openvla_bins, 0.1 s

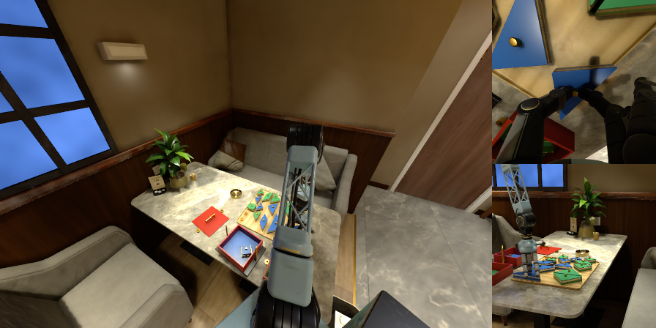R 319 431 1077, 0 84 55, 99 -7 11, 8, tips 0 -15 175, 30 112 168, 0 17 178, -30 112 168. Base. Camera 1021, 0 -84 -55

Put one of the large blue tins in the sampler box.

126 118 121 128 126 127 0 128 128 128 128 131 127 128 128 128 128 131 127 128 128 128
